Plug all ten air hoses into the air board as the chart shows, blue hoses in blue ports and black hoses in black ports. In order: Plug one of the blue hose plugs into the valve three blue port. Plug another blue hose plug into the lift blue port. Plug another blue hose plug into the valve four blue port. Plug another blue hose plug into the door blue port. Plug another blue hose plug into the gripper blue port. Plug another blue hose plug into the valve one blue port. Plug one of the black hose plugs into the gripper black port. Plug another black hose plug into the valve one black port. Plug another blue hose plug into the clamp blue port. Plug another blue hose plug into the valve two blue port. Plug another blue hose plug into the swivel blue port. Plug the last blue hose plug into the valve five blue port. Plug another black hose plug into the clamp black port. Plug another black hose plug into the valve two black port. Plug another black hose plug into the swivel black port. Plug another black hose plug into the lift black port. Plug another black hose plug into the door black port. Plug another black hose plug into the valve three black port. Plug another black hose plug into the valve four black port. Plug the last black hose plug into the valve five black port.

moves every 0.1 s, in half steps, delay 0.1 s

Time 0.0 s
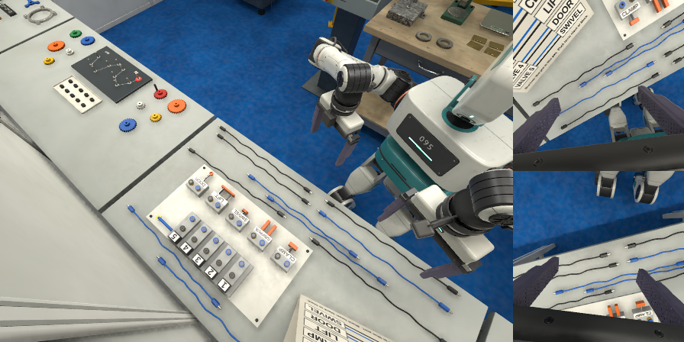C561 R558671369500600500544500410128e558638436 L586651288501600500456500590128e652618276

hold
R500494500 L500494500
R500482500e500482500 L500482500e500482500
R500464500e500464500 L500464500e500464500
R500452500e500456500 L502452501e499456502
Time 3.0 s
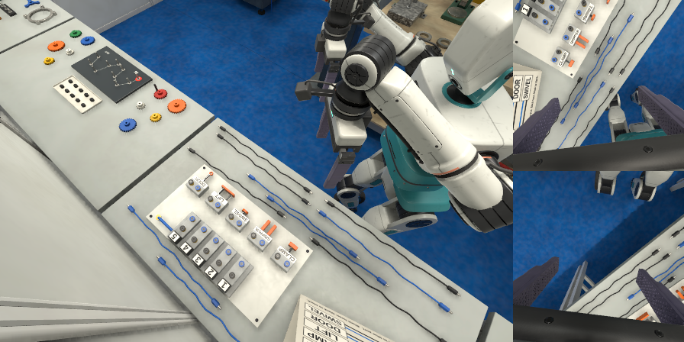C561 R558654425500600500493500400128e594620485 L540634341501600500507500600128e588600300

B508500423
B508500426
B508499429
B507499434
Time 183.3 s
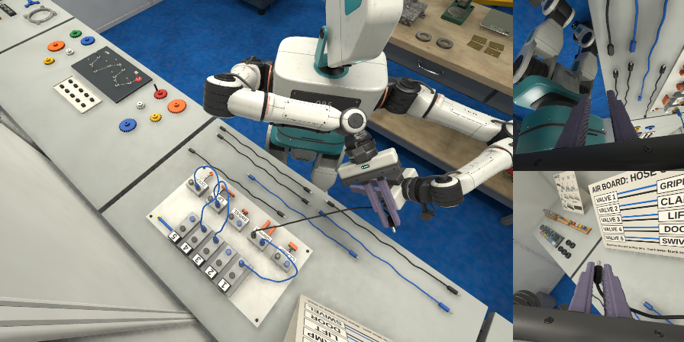C561 R585654301540552425425566505014e484612363 L585696348450574545432499427029e681648359

R460458514506530478500
R456460512505530480500
R448460510504532482500e485478522
R440464509507532481500
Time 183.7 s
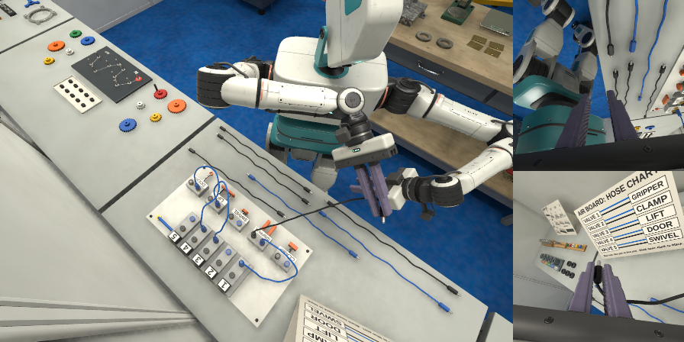C561 R575644303531550419440576524014e480608366 L585696348450574545432499427029e681648359

R429466508507532481500
R420470508509530482500e463486526
R413476509509530482500
R406482510512530484500
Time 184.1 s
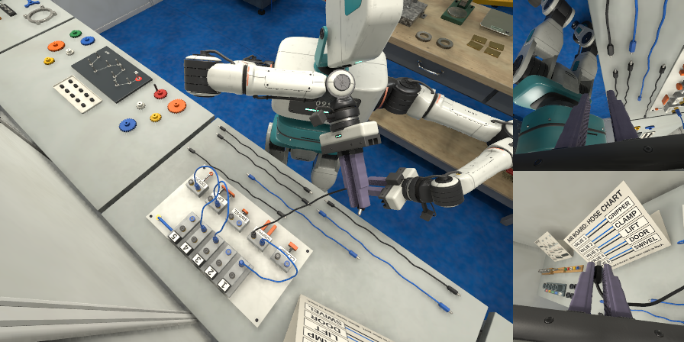C561 R556637306517551416462582542014e470604373 L585696348450574545432499427029e681648359

R400488509516528485500
R397494506519524485500e439510535
R396504503519522483500
R398510499522520482500
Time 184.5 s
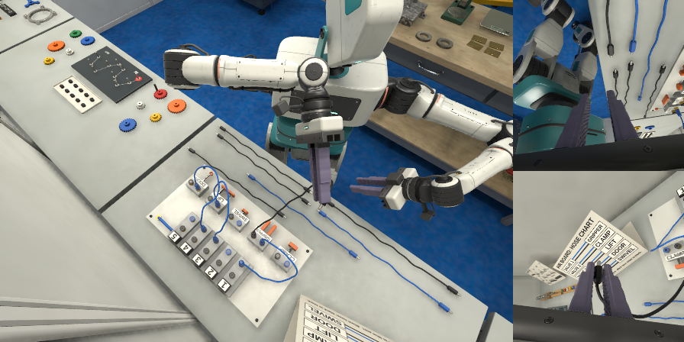C561 R536635307509559420479580557014e460606379 L585696348450574545432499427029e681648359

R406514497524518483500
R411518497525516481500
R411524497524514478500
R410528498525512476500
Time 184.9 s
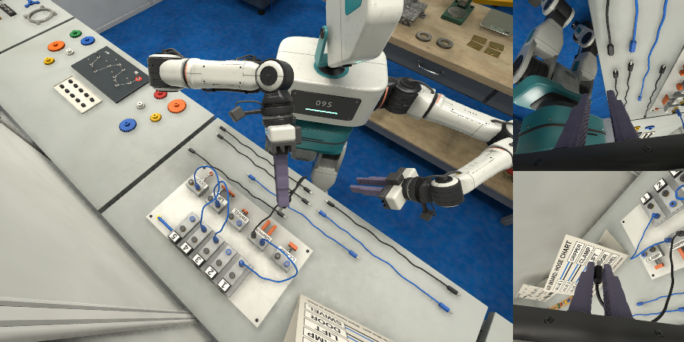C561 R515639307509572431499569572014e447613385 L585696348450574545432499427029e681648359

R412532497525512476500
R418536496525512476500e464536529
R420542490524512474500
R421544488522510473500
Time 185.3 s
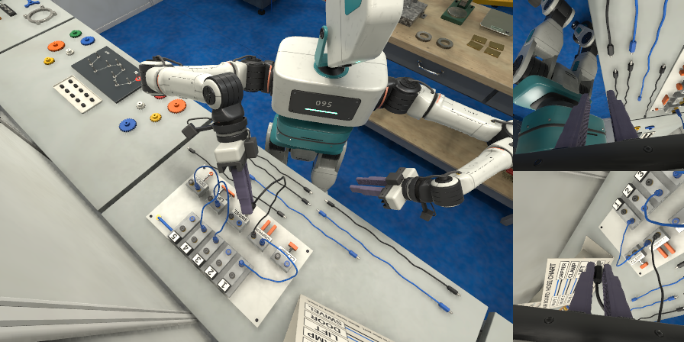C561 R496646306518581444518553583014e437623391 L585696348450574545432499427029e681648359

R422548487522510473500
R426552487522510473500
R435558486521508475500
R442566483518506476500
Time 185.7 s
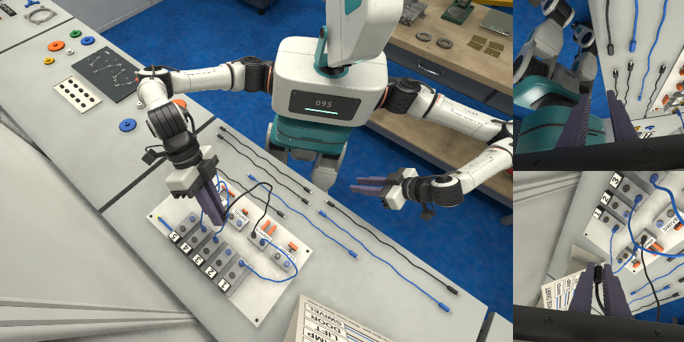C561 R480657303533584457533532589014e432632395 L585696348450574545432499427029e681648359

R448572475518506476500
R456576467519504478500
R470582465517500484500
R488586465513498486500
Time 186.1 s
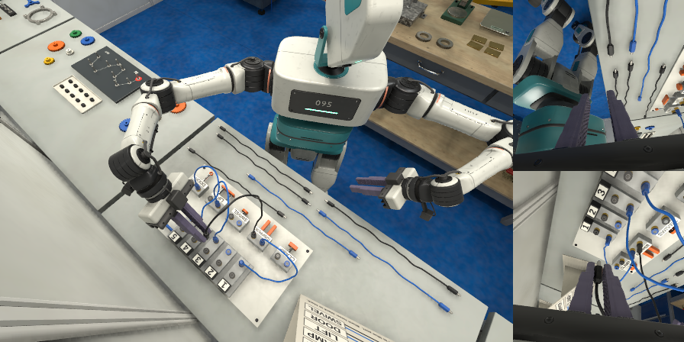C561 R469674297547583469540512591014e432640391 L585696348450574545432499427029e681648359

R503588466510496489500
R516588463507494490500
R531584459503494493500
R542576458503492495500
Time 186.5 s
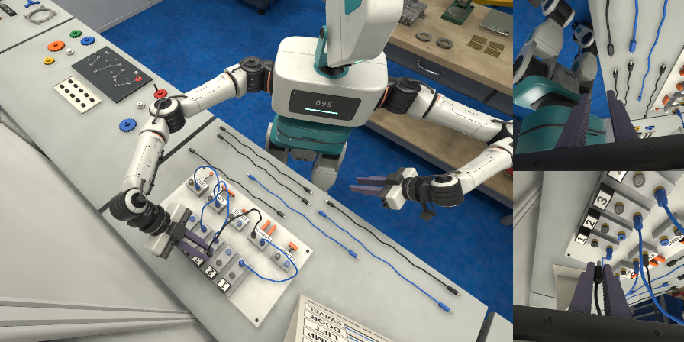C561 R471693289556580477536501593014e438648380 L585696348451574545432499427029e681648359

R546566465500492496500
R544558474498494495500
R535548483499496497500
R526536488499496497500
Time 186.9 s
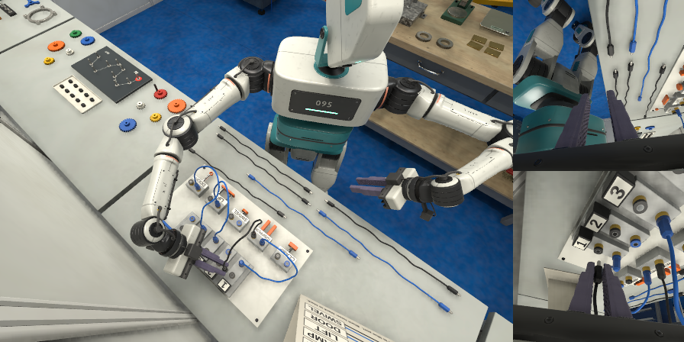C561 R480708282560578481531499595014e447655371 L585696348451574545432499427029e681648359

R512518493
hold
R500498500
hold
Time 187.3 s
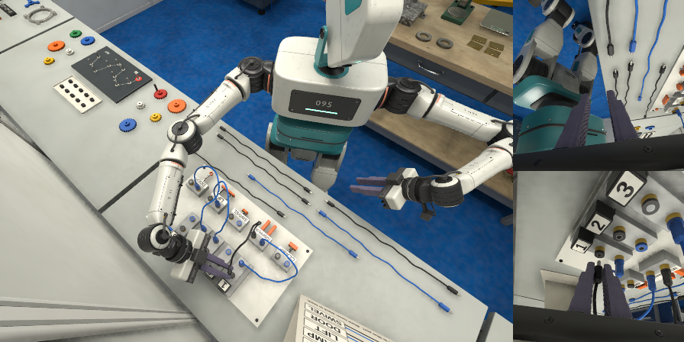C561 R483711281561577482529499596014e450657368 L585696348450574545432499427029e681648359

hold
hold
R500504500
R500508500
R500508500
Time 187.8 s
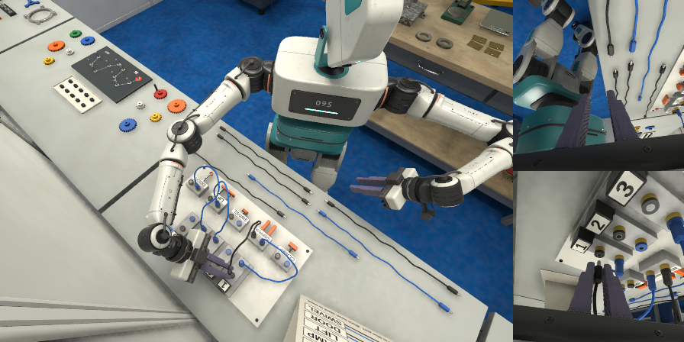C561 R483711281561577482530499596014e450658368 L585696348450574545432499427029e681648359

hold
hold
hold
R501500498
R501504498
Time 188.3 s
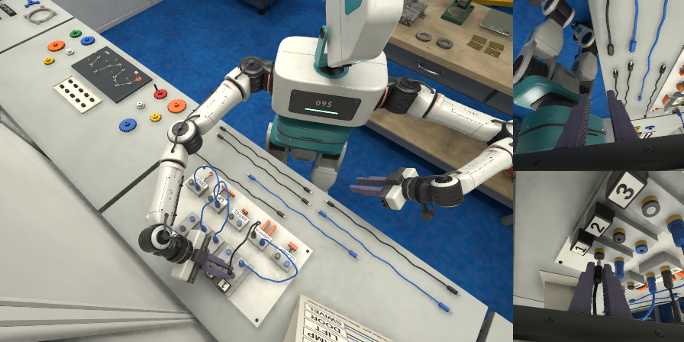C561 R483712281561577482530499596014e450658368 L585696348450574545432499427029e681648359

R503506499
R503508499
R503508499
R500506500
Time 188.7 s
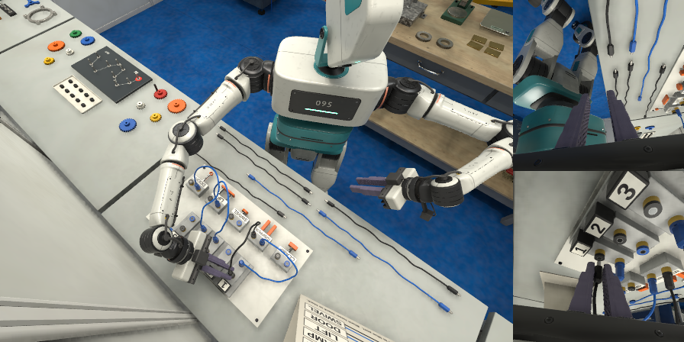C561 R483713281561577482529499596014e451659368 L585696348450574545432499427029e681648359

R499504502
R499504502
R500506500
R500506500
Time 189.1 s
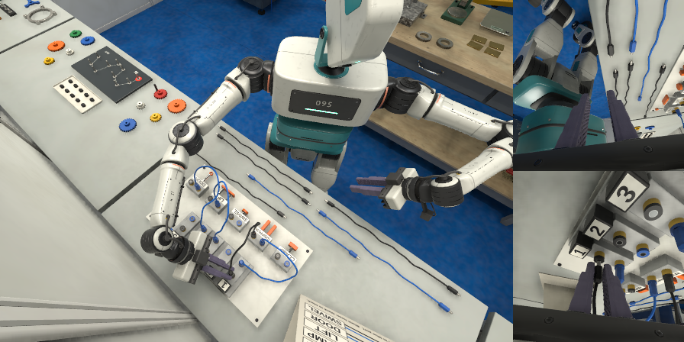C561 R483715281561577482530499596014e451659368 L585696348450574545432499427029e681648359

R500506500
R500506500
R500508500
R500508500
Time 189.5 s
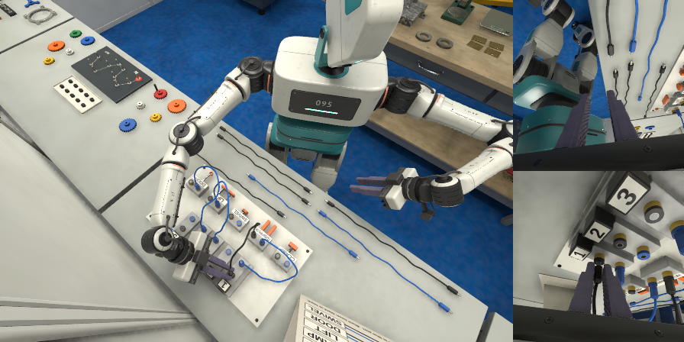C561 R483716281561577481530500596014e451660368 L585696348450574545432499427029e681648359

R500508500
hold
hold
hold
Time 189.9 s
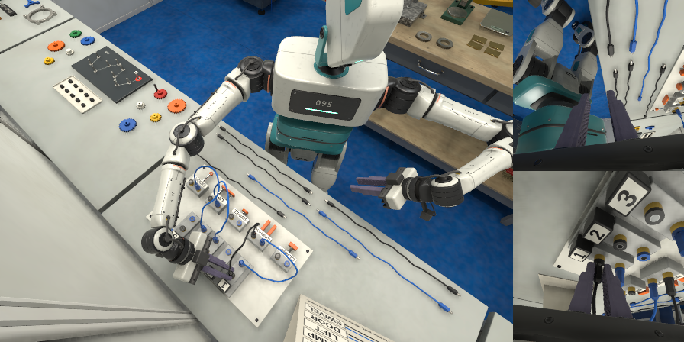C561 R483716281561577481529500596014e451660368 L585696348450574545432499427029e681648359

hold
R500506500
R500510500
R500512500
R500512500
R502514501
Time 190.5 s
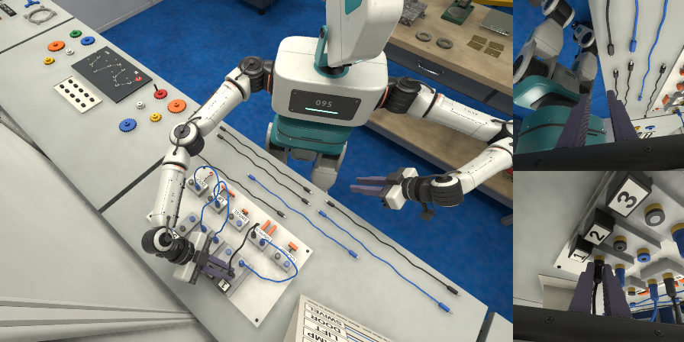C561 R483717281562576481529500596014e451660368 L585696348450574545432499427029e681648359

R502516501
R504518502
R504520502
R502520501
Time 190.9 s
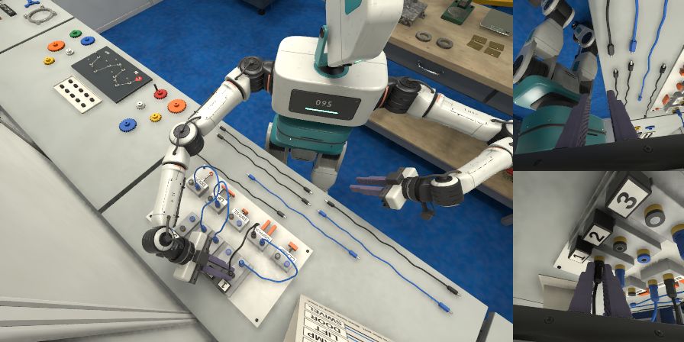C561 R483717281562576481530500595014e451661368 L585696348450574545432499427029e681648359

R502522501
R502524501
R502522501
R502522501
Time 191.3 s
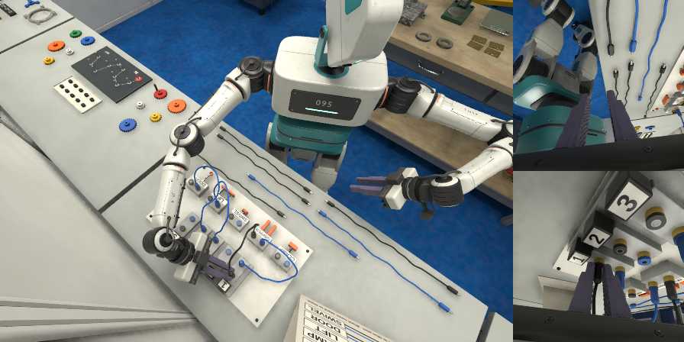C561 R483718281562576481530500596014e451661368 L585696348450574545432499427029e681648359

hold
R502524501
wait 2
R503516499
R503508499
R503500499
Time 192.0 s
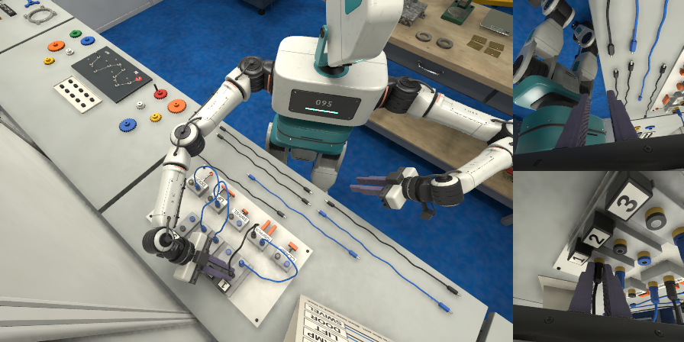C561 R483718281562576481530500596014e452661368 L585696348450574545432499427029e681648359

R502496501
R502494501
hold
hold
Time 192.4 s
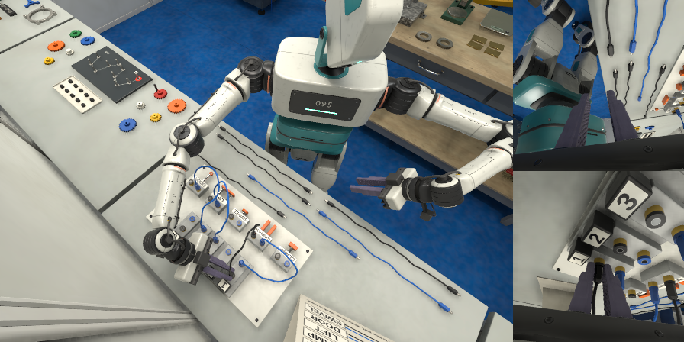C561 R483718281561577482530499595014e451661368 L585696348450574545432499427029e681648359

R500498500500500500500
hold
hold
hold
R500500500
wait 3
R500500500500500500515
R500500500500500500514
hold
hold
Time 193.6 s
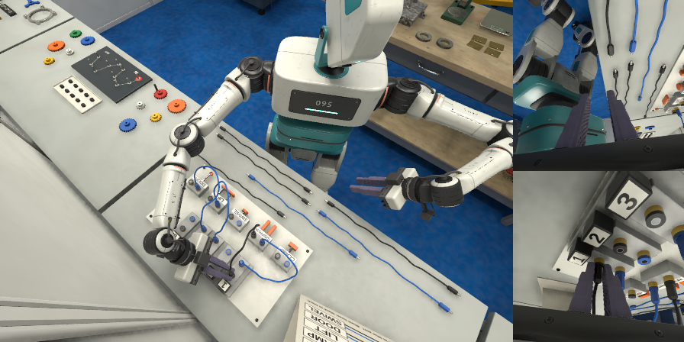C561 R483718281560578482530499596014e452660368 L585696348450574545432499427029e681648359

hold
hold
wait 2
R496492503
R494484504499498497500 L497500501
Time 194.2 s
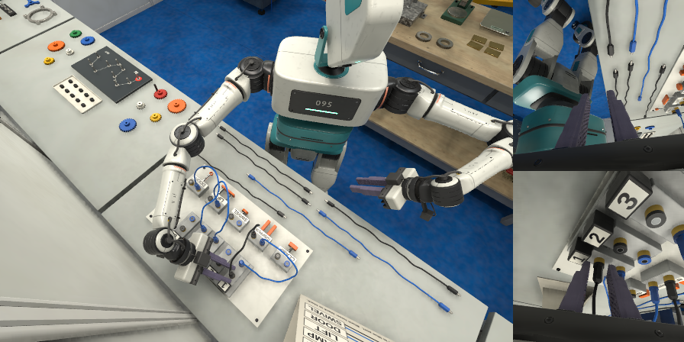C561 R483718281561577482530499596028e452660368 L585696348450574545432499427029e681648359

R487474505 L492500503
R481464506 L479500506
R479454512501496503500 L457502510501500503500
R479446516501492507500 L436506518
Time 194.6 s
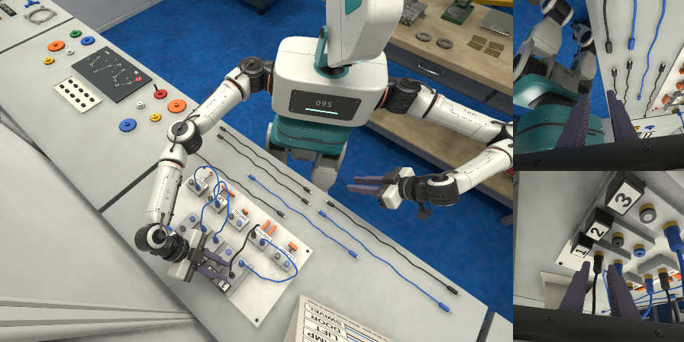C561 R480711282561577482528500596028e450658368 L582696349450574545432499427029e680648358

R484436523503488512500 L424508519504500502500
R491430529504484515500 L418508518503498504500
R494426530502482514500 L413508520e447494450
R498424532501480516500 L411508523501498503500
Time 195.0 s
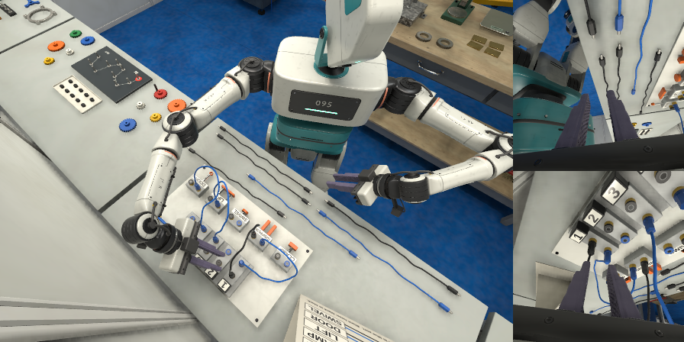C561 R477696287555583489519500598028e449650369 L564698353449572546432499426029e672648348

R500424531501480516500 L411508523503498504500
R504424529503480517500 L414510523503498504500e432502456
R507424526503480517500e524454492 L411514523503498504500
R510428525501482516500 L410518525502498505500e423506462
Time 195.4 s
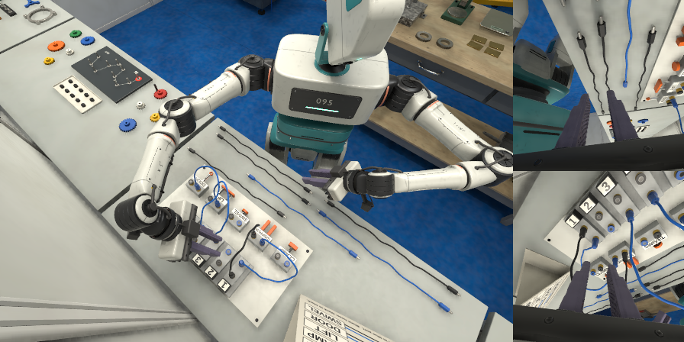C561 R477679294545589497504501600028e450638369 L545700358448571548433500426029e657648337

R514432527501482516500e523460498 L410524525502498505500
R517430528498480517500 L412528526503498504500e420510472
R518430527499480515500 L419532525503498504500
R521424521499482515500 L422530524502498505500
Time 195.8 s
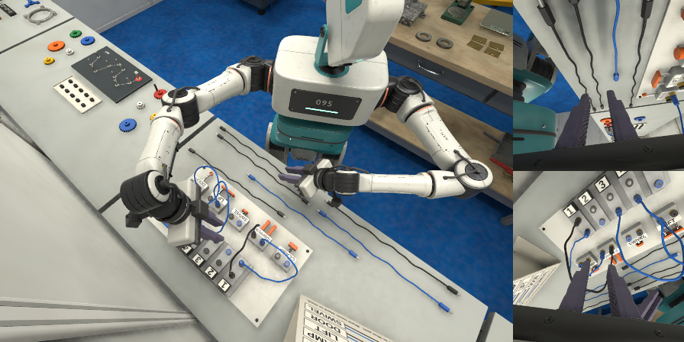C561 R480663300534594502489501599028e455628369 L525706364446568549433500426029e638650329

R519430520499484515500 L425538526505498504500
R516436521500484513500e542446505 L427540527503498504500
R512454517500488509500e538452509 L431542524502496505500e434524499
R509472509499494506500 L439542521
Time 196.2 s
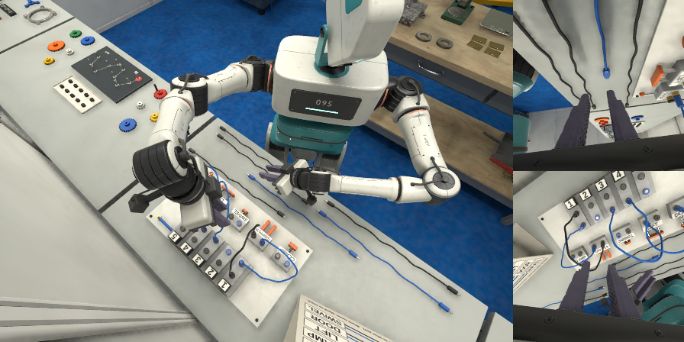C561 R484649304523597505477500597028e463617368 L508714371444565551433500426029e622656327

R504488502 L456540512501498503500
R501498498 L475538506
L488528501
L496516500
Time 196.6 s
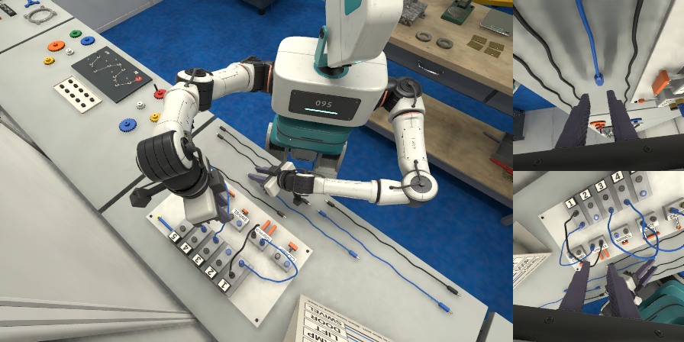C561 R485646305521598505475500597028e466613369 L500722374442564551434500425029e612662327

hold
L500502500
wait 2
L500502500
L497506501
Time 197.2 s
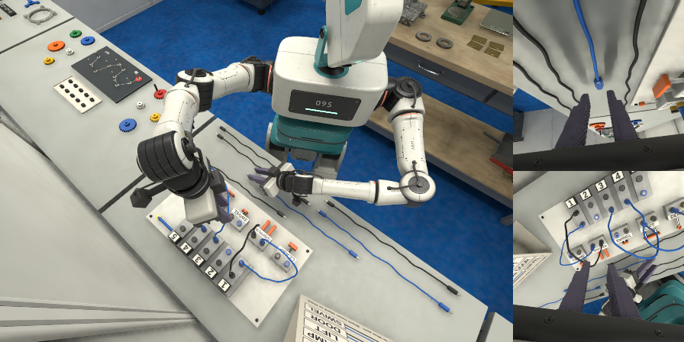C561 R485646305521598505475500597028e466613369 L499723374442564550434500425029e611663327

L492514503502500501500
L489518504
L491518505
L494518504
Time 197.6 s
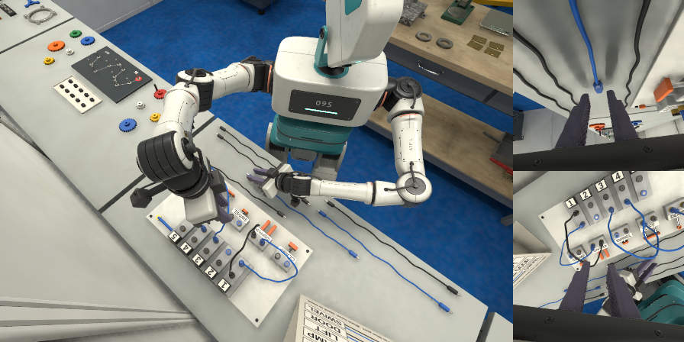C561 R485646305521598505475500597028e466614369 L498726374442563551434500425029e610665328

L496516503500498500500
L499512502
L500508500
L500506500
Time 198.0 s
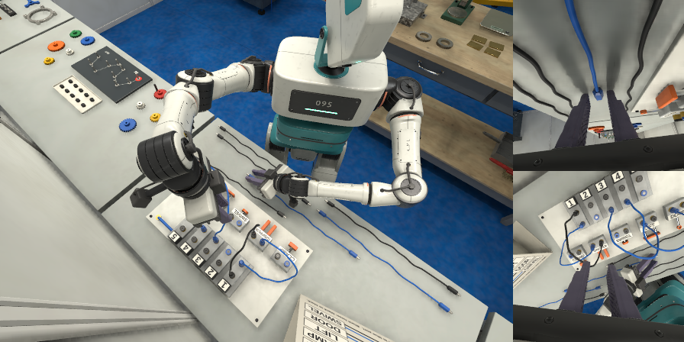C561 R485646305521598505475500597028e466613369 L497730375441563551435500424029e609668329

hold
hold
L500502500500500500472
hold
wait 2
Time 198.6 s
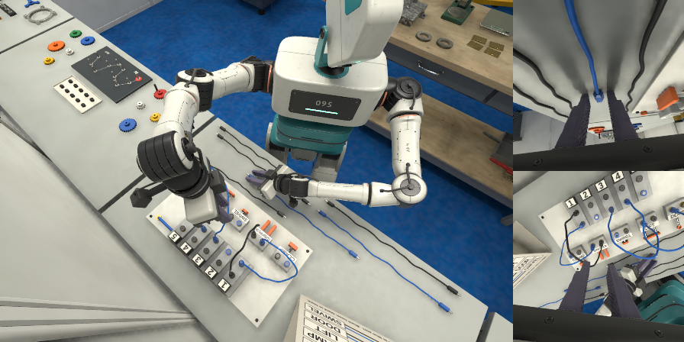C561 R485646305521598505475500597028e466613369 L497730375441563551435500424029e609668329

hold
hold
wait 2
L501494498
L504486497501498498500
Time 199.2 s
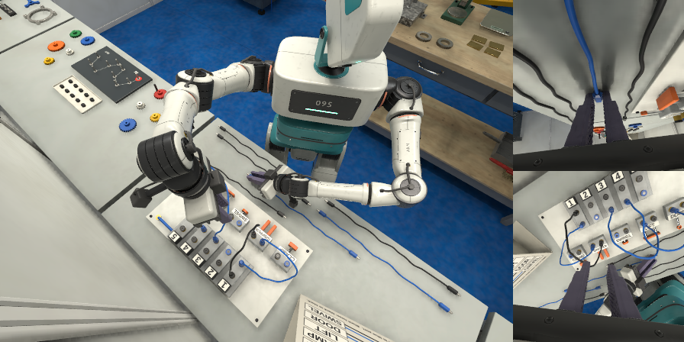C561 R485646305521598505475500597028e466614369 L497730375441563551435500424015e609668329

L506468496503492495500
L510454494503488490500
L512444490504480487500
L516440490509474482500
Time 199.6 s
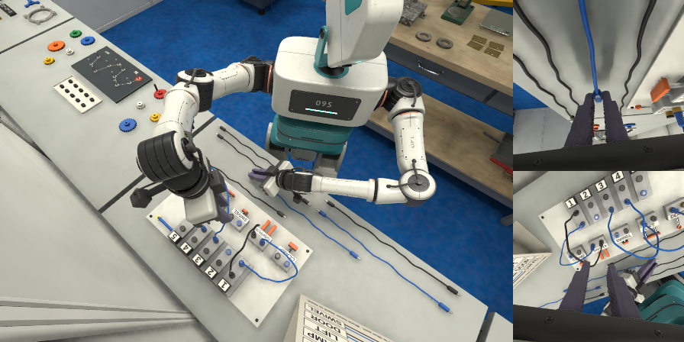C561 R485646305521598505475500597028e466614369 L499722373441566547441505420015e610661327

L520440490510472480500e509408500
L523442489510474480500
L528442489511472481500
L532438489511470481500
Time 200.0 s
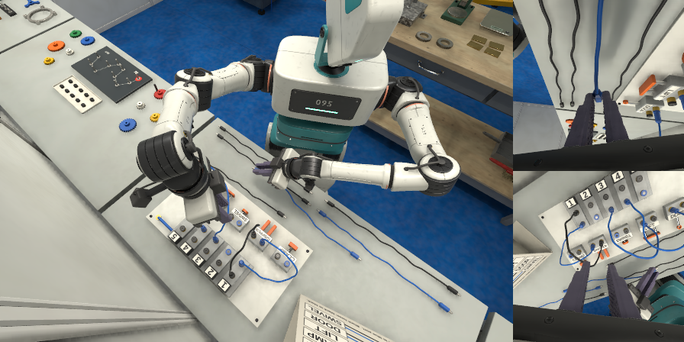C561 R485646305521598505475500597028e466613369 L505707371442572538464520409015e614637328

L531438486511472481500
L527442486513474482500
L526446484512472484500
R500500500 L528448484512470484500
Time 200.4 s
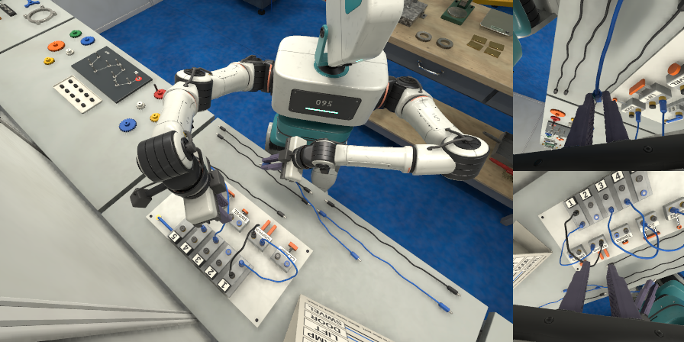C561 R485646305521598505475500597028e466613369 L510696368444576533485530406015e619626330

L530452484512470484500
L531454482514472485500e530458526
Re505496503 L529458476514472485500
L528464474514472485500
